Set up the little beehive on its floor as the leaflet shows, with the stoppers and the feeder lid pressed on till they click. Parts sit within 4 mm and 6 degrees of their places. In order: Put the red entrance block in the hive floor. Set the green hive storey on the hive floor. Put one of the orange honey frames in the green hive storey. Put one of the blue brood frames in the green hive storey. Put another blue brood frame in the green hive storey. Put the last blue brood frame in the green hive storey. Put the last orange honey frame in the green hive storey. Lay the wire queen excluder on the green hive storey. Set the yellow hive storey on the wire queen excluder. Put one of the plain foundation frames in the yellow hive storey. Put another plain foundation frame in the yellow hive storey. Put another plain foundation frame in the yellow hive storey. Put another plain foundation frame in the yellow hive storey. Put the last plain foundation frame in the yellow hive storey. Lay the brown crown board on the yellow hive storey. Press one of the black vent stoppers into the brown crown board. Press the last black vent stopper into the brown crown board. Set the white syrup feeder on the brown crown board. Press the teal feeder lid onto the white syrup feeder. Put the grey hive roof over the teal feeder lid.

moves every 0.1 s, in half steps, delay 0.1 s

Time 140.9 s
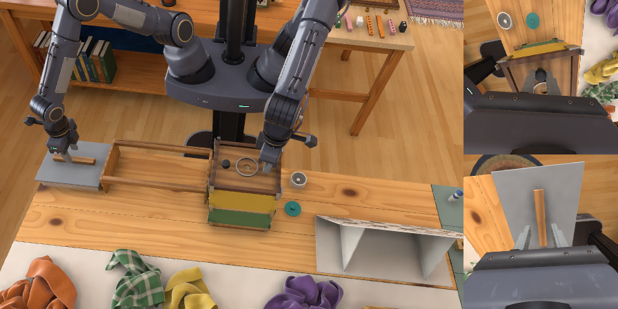C556 R383761422500600500509500600042e412642459 L540718389500600500465500406023e565621449

L504518498
L504520498
L504520498
hold
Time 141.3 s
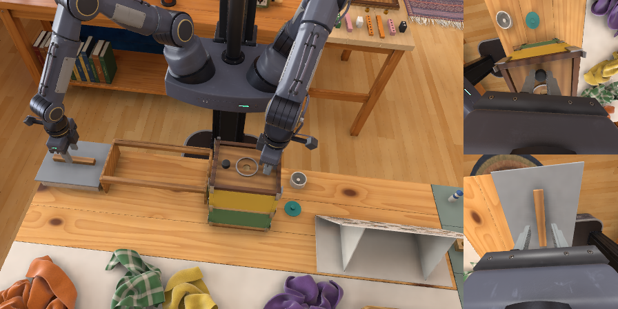C556 R383761423500600500509500600042e412642459 L540719389499600500466500406023e565622448

L499512497
hold
L499510497500502500514
L499506497500502500511
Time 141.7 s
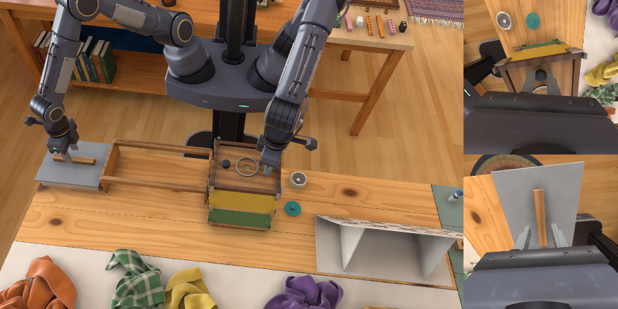C556 R383761422500600500509500600042e412642459 L540720389500600500466500406023e565622448

L498502499
L498502499502500501500
R501502498 L500496500
L506474502
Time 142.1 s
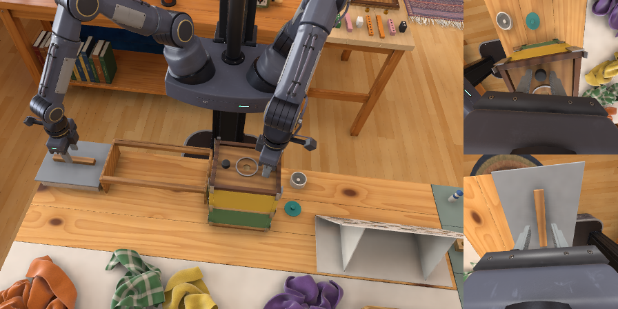C556 R383761422500600500509500600042e412642459 L540720389500600501465501406037e564622448

L513450506500502500540
L530446517500510500500
L548460529500520500500
L563482543500538500500
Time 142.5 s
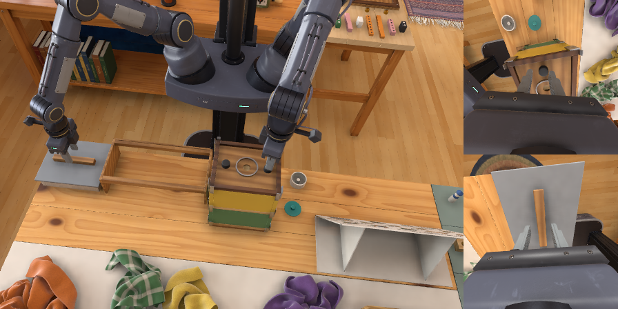C556 R383761422500600500509500600042e412642459 L542712391500600500463500407036e568619453

L572500551500554500500
L581520559500560500500
L587536561502558501500
L585552557503558499500
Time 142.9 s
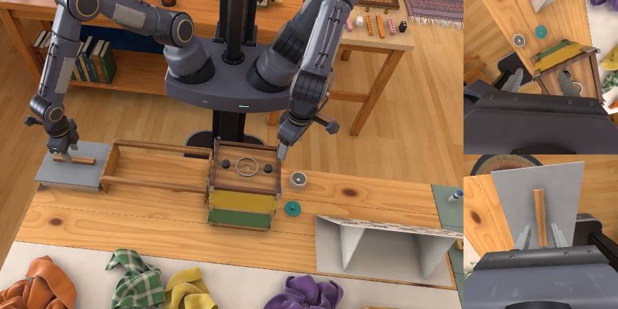C556 R383761422500600500509500600042e412642459 L556710401500600500435500424074e579615464

L580566549501558498500
L566582542500544500500
L548592536500526500500
L535606527
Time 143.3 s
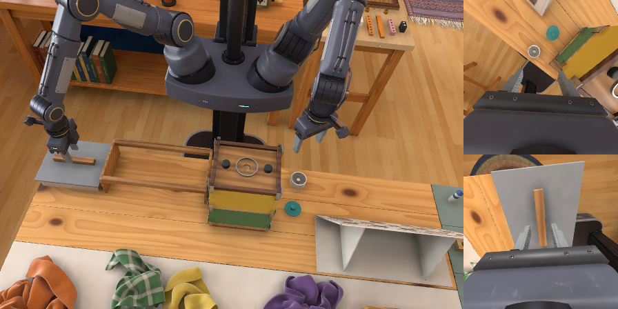C556 R383761422500600500509500600042e412642459 L572723412500600500411500454074e586615468

L520612513
L509614504
L503612499
L502610497
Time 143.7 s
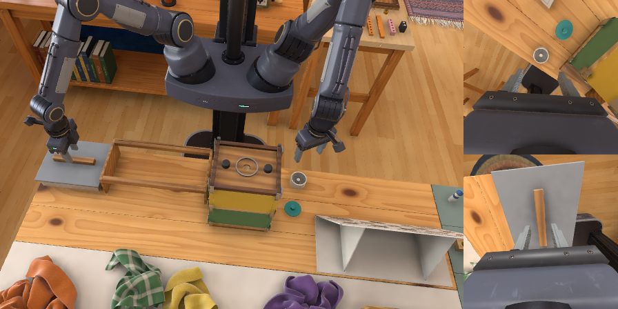C556 R383761422500600500509500600042e412642459 L576744416500600501409500458074e585621455

L504602493
L505588496
L502566497
L501536498
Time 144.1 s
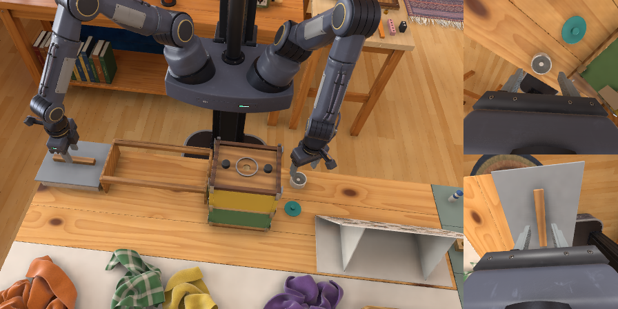C556 R383761422500600500509500600042e412642459 L577765416500600501409500458074e582633437

L501514498
hold
hold
L499524494500502500500
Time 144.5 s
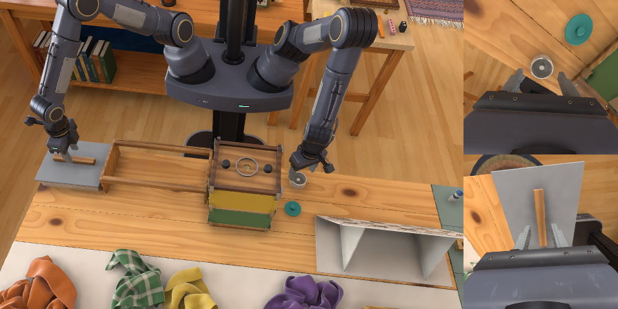C556 R383761422500600500509500600042e412642459 L577769416500600500409500458074e581636434

L497546493
L499554494
L500548496
L501530498
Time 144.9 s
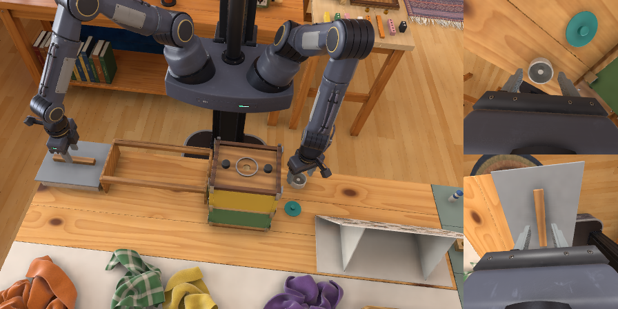C556 R383761422500600500509500600042e412642459 L576776415500600500409500459074e580642428

hold
hold
L501504498500500500472
hold
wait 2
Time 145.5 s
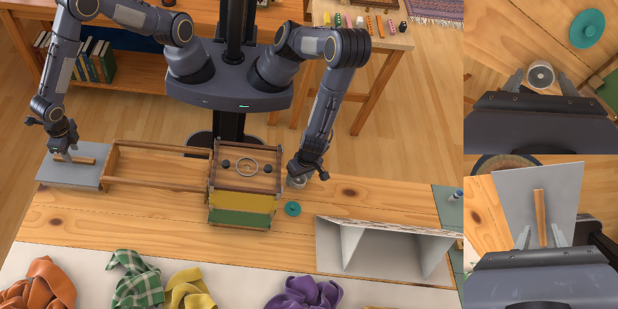C556 R383761422500600500509500600042e412642459 L576779415500600500409500459074e579645426

hold
hold
hold
hold
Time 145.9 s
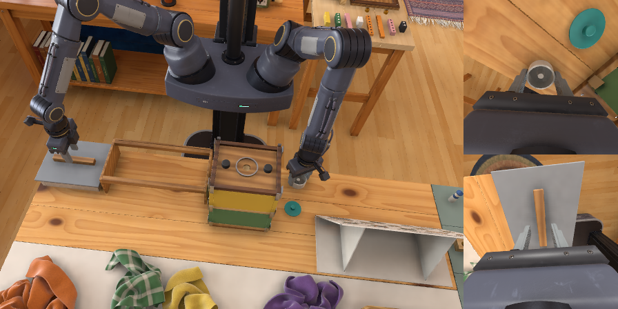C556 R383761422500600500509500600042e412642459 L576779415500600500409500459055e579645426

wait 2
L502472497
L502436497
L500402496e526414586
L500390500e528412601
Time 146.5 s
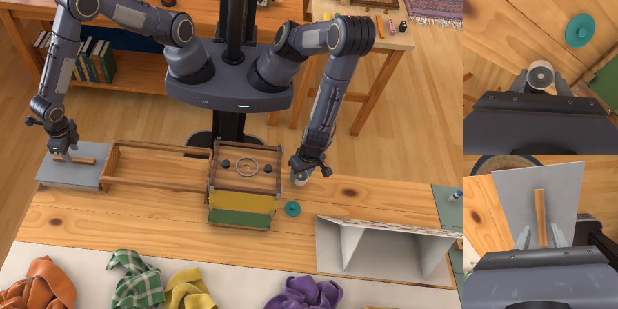C556 R383761422500600500509500600042e412642459 L577771415500600500409500458055e580639430

L499382497e524414615
L498380496
L498382496
L498380496
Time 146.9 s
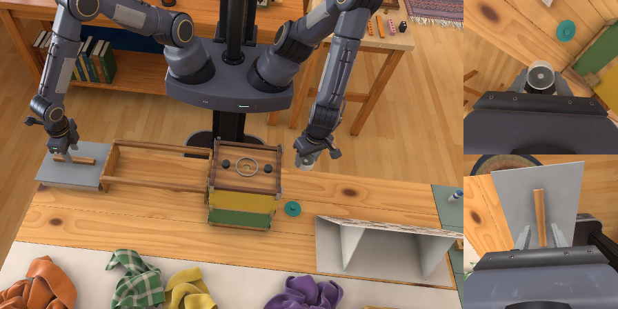C556 R383761422500600500509500600042e412642459 L576746415500600500409500459055e585624451

L490382494
L479390489
L459398476
L437408464
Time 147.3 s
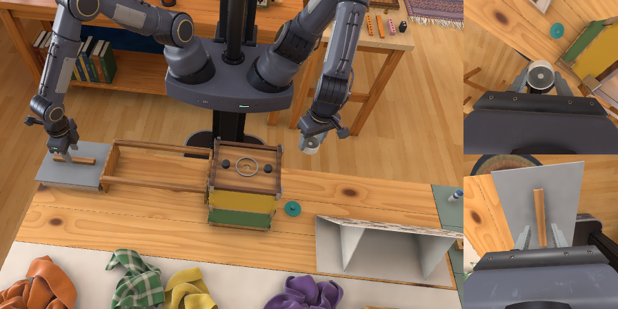C556 R383761422500600500509500600042e412642459 L573722414500600500409500458055e587616470

L418426454
L405444448
L399464447
L393472445
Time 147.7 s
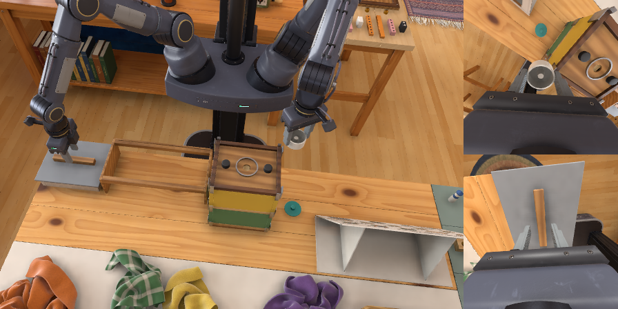C556 R383761422500600500509500600042e412642459 L556707406501600500409501459055e583615469

L391482447
L394490446
L400510448
L415532455
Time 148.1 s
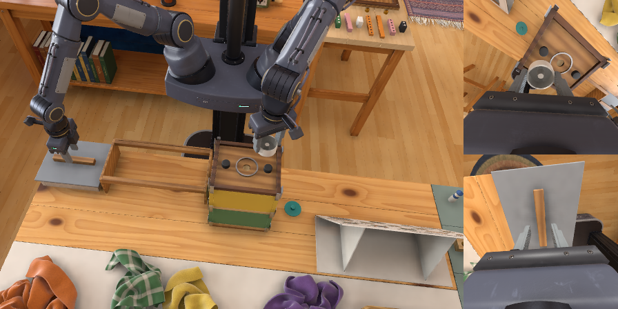C556 R383761422500600500509500600042e412642459 L534704395501600500409501459055e573618457

L446548470
L474550485
L496534495
L502516497
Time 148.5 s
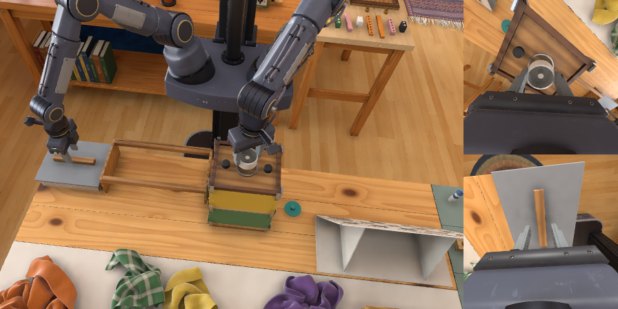C556 R383761422500600500509500600042e412642459 L524713390500600500409501459055e563623447

hold
hold
L502516494
L503528492
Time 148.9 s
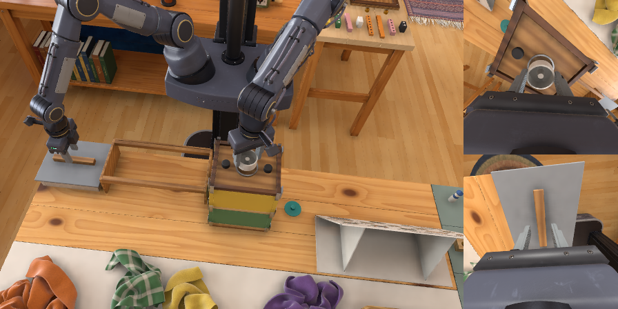C556 R383761422500600500509500600042e412642459 L524713390500600500409500459055e563623447

L503532492500498500500
L503524492500498500514
L502514494500500500510
hold
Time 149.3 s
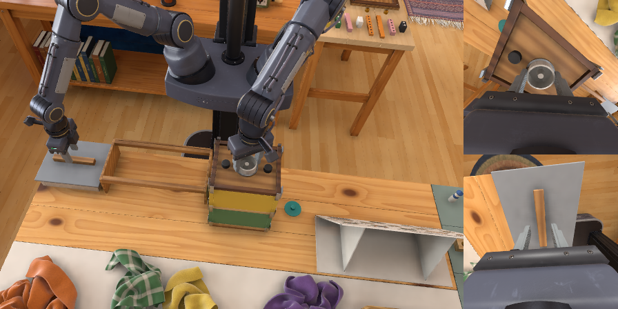C556 R383761422500600500509500600042e412642459 L524718389500600500409500458055e562624445

hold
L502506497
hold
hold
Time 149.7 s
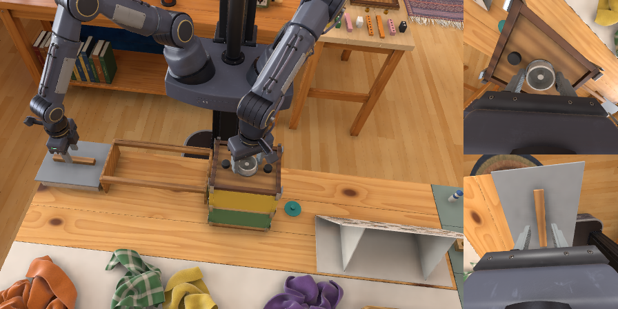C556 R383761422500600500509500600042e412642459 L524718389500600500409500458065e562624445

hold
L506472499
L514442500500500500469
L539432502
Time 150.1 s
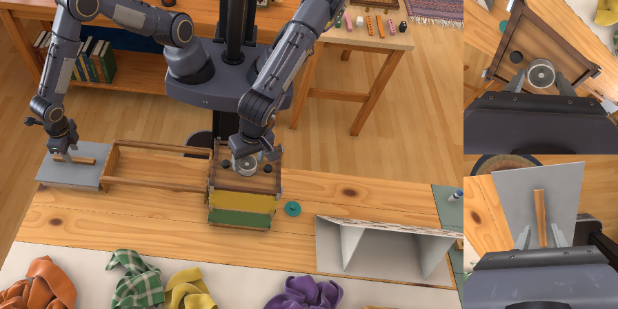C556 R383761422500600500509500600042e412642459 L525715389500600500409500458065e563624445

L567450503
L597482505
L609512508
L615536510
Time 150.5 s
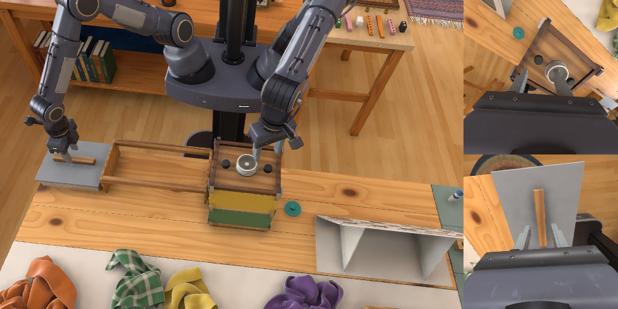C556 R383761422500600500509500600042e412642459 L540706391500600500409500458047e571620453

L612550510
L606564509
L594574506
L578588500
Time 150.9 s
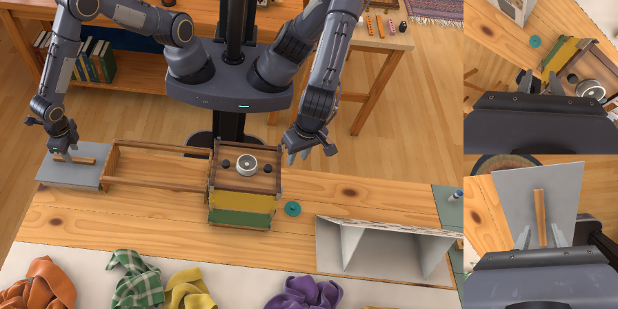C556 R383761422500600500509500600042e412642459 L562717394500600500409500458034e580619456

L563600498
L543612496
L527616496
L514618497500500500500
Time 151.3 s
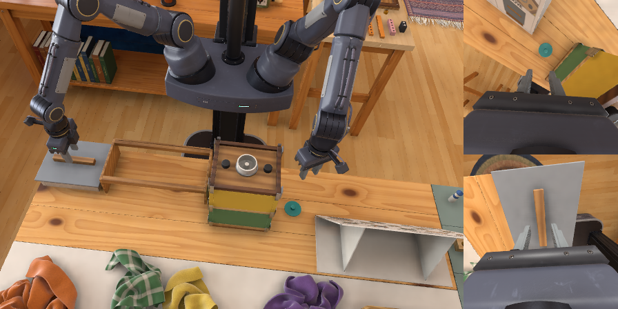C556 R383761422500600500509500600042e412642459 L573737394500600500409500458034e583624449

L507616497
L504622498
L501618498
L500598500
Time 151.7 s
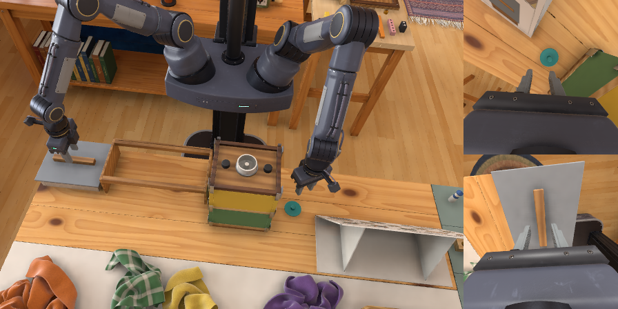C556 R383761422500600500509500600042e412642459 L574761394500600500409500458034e582636434

L501568503
L500534500
hold
hold
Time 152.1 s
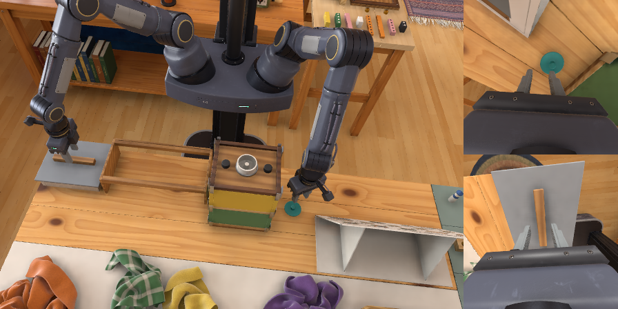C556 R383761422500600500509500600042e412642459 L574773394500600500409500458034e580645426

hold
L497488493500502500500
L495476490500506500500
L491478485500514500500
L487492482502524501500
